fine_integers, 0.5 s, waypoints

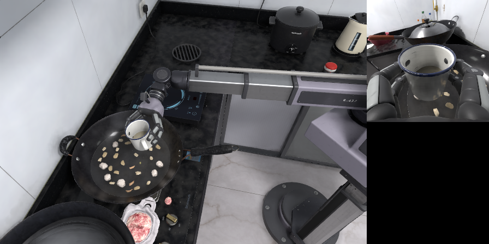R 417 813 222, -59 74 -32, 80 58 -15, 69, tips 18 -44 146, 18 42 147, -18 44 146, -18 -45 146. Camera -148 974 974, 55 -33 -77, -53 -85 -2
41742,81285,22208,-9659,-16637,-5015,6941,1847,-4379,14635,1842,4162,14663,-1842,4436,14632,-1842,-4455,14647

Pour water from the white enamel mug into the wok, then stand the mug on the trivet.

42003,81750,23863,-8562,-16578,-6415,5445,1845,-609,13638,1842,-1342,12365,-1842,-1370,12336,-1842,1421,12344
